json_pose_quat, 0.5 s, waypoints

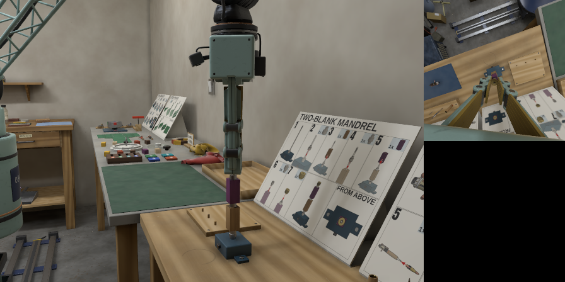R 668 -781 193, 0 0 -100, 44 90 0, 18. Camera 394 -1458 346, 32 94 -15, 95 -32 0
{"arm": {"position": [0.668, -0.781, 0.193], "rotation": [0.002, 0.227, 0.974, 0.000], "gripper": 0.018}}

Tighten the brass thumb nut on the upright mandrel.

{"arm": {"position": [0.667, -0.781, 0.192], "rotation": [0.000, 0.226, 0.974, 0.000], "gripper": 0.030}}
